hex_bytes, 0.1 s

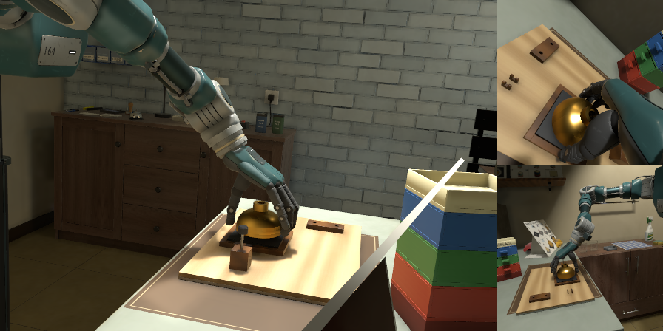R 39 274 841, -1 100 -1, 98 1 -19, 85, tips 15 -3 125, 21 97 125, 4 98 125, -13 98 122, -28 100 105. Base. Camera 321, 2 20 98, 100 -8 0

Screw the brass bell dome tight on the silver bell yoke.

8008008007EA7FB66C31080181B8018007E28008007E38008007D88008007F4807800800800
